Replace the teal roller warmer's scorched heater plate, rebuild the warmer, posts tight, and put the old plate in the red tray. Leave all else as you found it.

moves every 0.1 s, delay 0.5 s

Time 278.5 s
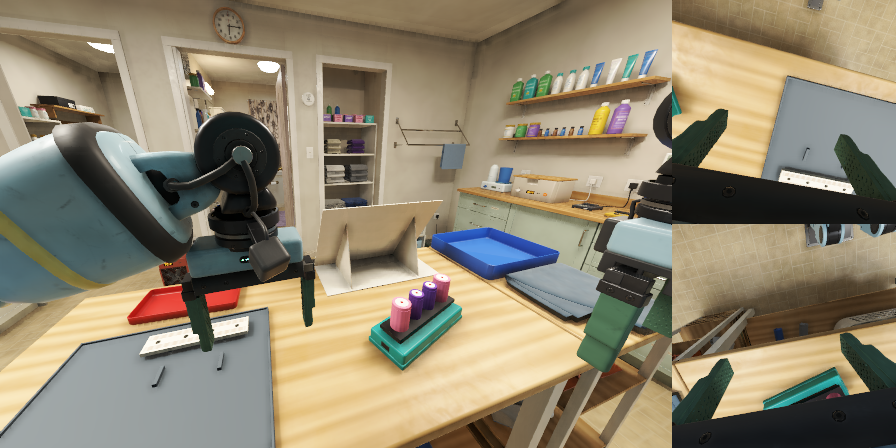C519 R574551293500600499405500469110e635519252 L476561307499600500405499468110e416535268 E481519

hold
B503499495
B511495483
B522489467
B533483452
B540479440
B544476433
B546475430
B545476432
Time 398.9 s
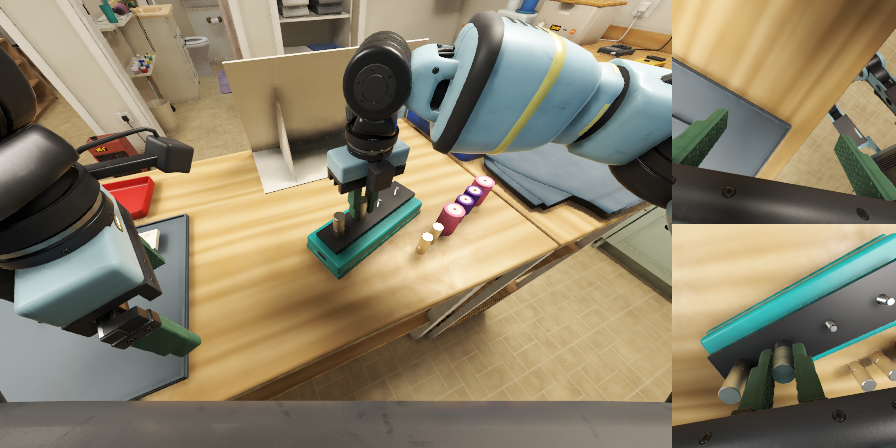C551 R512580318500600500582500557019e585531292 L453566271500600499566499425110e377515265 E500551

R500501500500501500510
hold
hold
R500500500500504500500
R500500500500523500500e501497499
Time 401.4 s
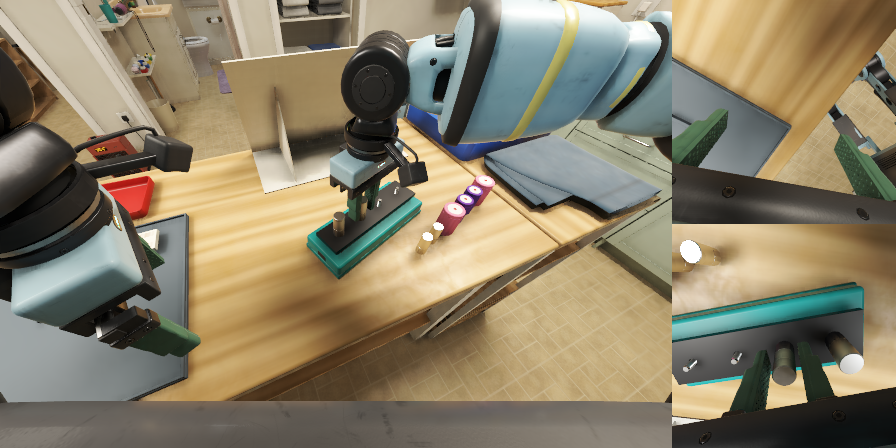C551 R512580317501600500414501448029e583519290 L453566271500600499566499425110e377515265 E500551

R500500499500556500500
R500499500500556500500
R500500500500552500500e498490496
R500500501500533500500
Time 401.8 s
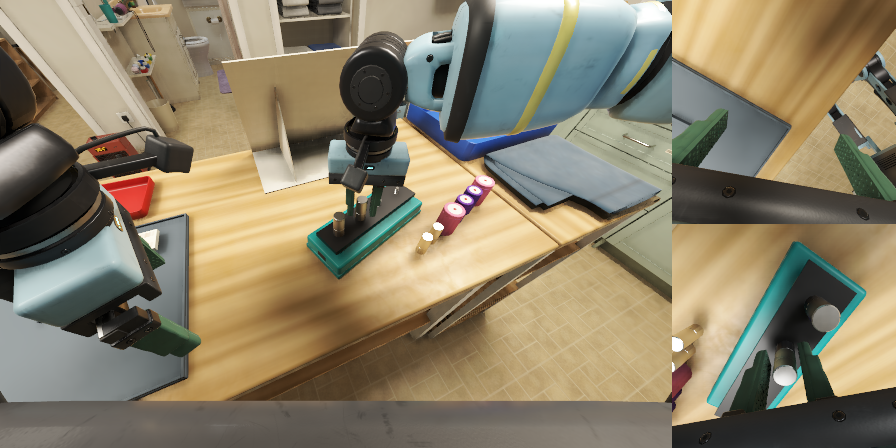C551 R512580317500600499402501519029e582516289 L453566271500600499566499425110e377515265 E500551

R500500500500512500500
R500500500500502500500
R500500500500500500486
hold
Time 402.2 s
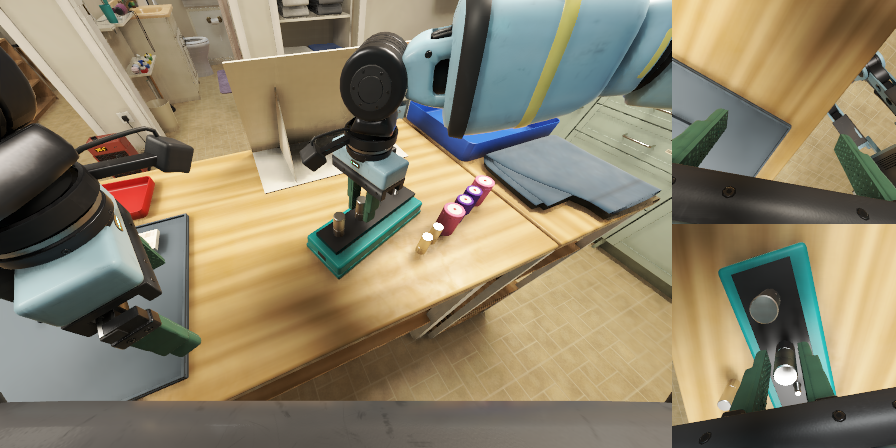C551 R511580318499600500455500589029e581511287 L453566271500600499566499425110e377515265 E500551

hold
hold
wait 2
R501500499500496500500
R501500499500477500494
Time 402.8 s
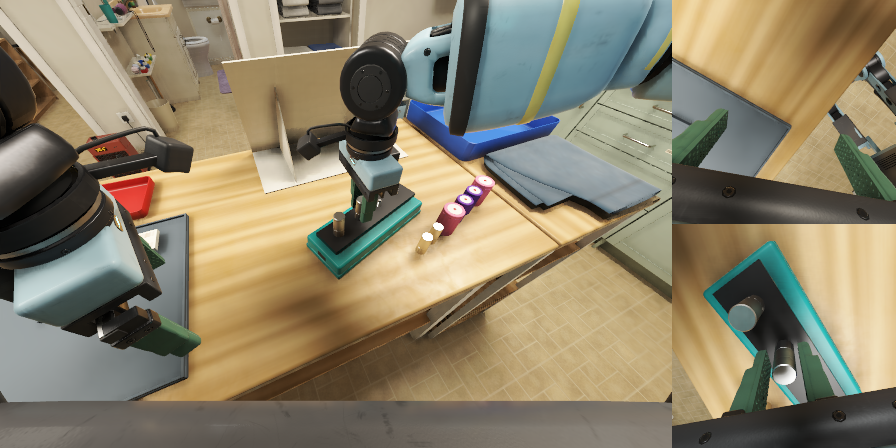C551 R511580318500600500465500594029e580510287 L453566271500600499566499425110e377515265 E500551

R501500499500456500500e504509503
R501500499500446500500
R501500499500443500500e504510503
R501500499500443500500
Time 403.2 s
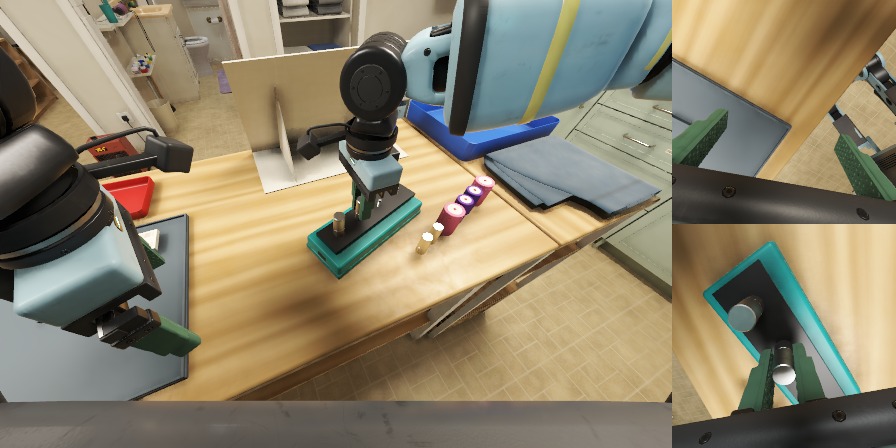C551 R511580318500600500465500594019e580510287 L453566271500600499566499425110e377515265 E500551

R501500499500443500500
R501499499500443500500e501509503
R501499499500443500500
R501499499500443500500
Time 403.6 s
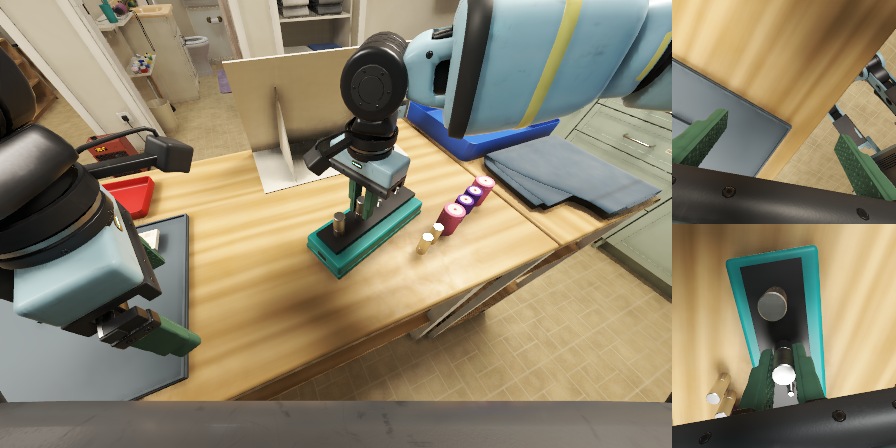C551 R511580317500600500422500563019e582513288 L453566271500600499566499425110e377515265 E500551

R501499500500443499500e502508502
R501499500500443500500
R500499500500443500500e500507502
R500499500500443499500
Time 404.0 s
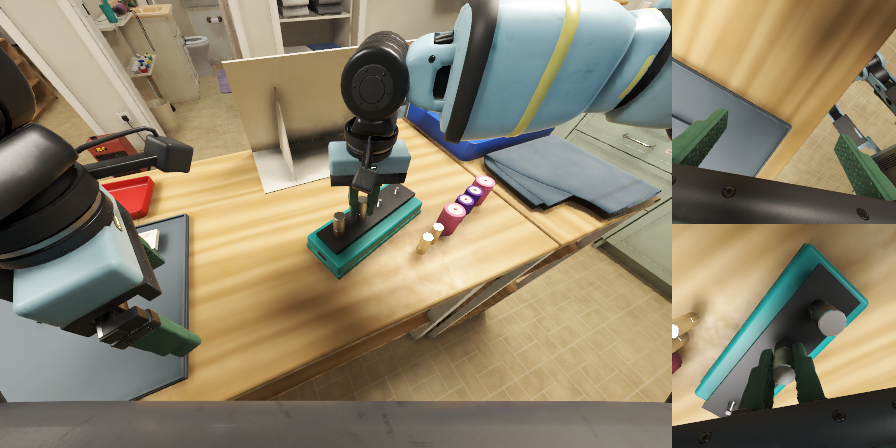C551 R512580317500600500403500475019e583518289 L453565271500600499566499425110e377515265 E500551

R501499500500444500500e502506501
R501499500500444500500
R501499500500444500500
R501499500500444500500e501505501
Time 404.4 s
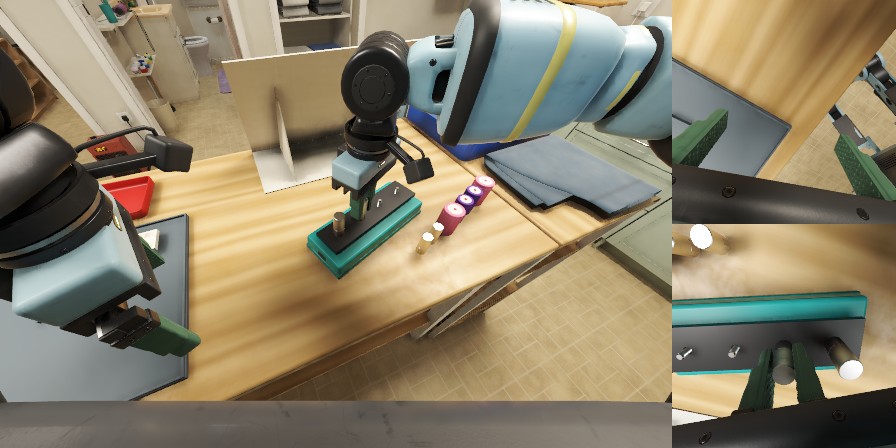C551 R512580317500600500445500416019e584522290 L453565271500600499566499425110e377515265 E500551

R501499500501444500500
R501499500501443500500
R501499500500444500500e500505501
R500499500500444500500
